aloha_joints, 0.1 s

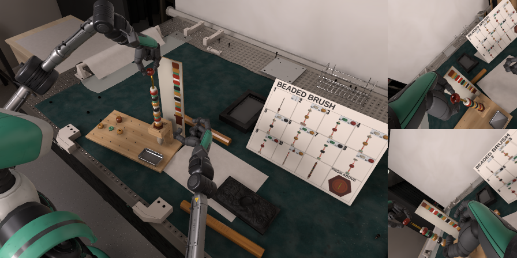R joints 59 76 -41 117 -48 13 -138, 568 -154 1075, 13 99 0, 99 -13 0, 28, tips 16 17 107, 16 77 108, 6 44 74, -10 40 66, -22 39 60. L joints 126 12 -63 66 70 -102 42, 591 12 1190, -1 0 -100, -99 12 1, 11, tips 15 -28 124, 15 -65 126, 7 -45 63, -10 -42 56, -22 -42 51. Torso joints 156. Base. Camera 116 -598 1706, 52 47 -72, 66 -75 -1
[2.202, 0.211, -1.098, 1.150, 1.218, -1.781, 0.738, 0.12, 0.015, -0.028, 0.124, 0.015, -0.065, 0.126, 0.007, -0.045, 0.063, -0.010, -0.042, 0.056, -0.022, -0.042, 0.051, 1.026, 1.323, -0.714, 2.035, -0.831, 0.229, -2.416, 0.29, 0.016, 0.017, 0.107, 0.016, 0.077, 0.108, 0.006, 0.044, 0.074, -0.010, 0.040, 0.066, -0.022, 0.039, 0.060, 0.156, 0.000, 0.000, 0.000]

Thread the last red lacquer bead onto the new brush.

[2.224, 0.217, -1.135, 1.144, 1.248, -1.757, 0.743, 0.00, 0.016, -0.039, 0.122, 0.017, -0.054, 0.123, 0.007, -0.045, 0.063, -0.010, -0.042, 0.056, -0.021, -0.042, 0.051, 1.033, 1.326, -0.717, 2.037, -0.835, 0.229, -2.409, 0.29, 0.016, 0.017, 0.107, 0.017, 0.077, 0.108, 0.007, 0.044, 0.074, -0.010, 0.040, 0.066, -0.021, 0.039, 0.060, 0.155, 0.000, 0.000, 0.000]
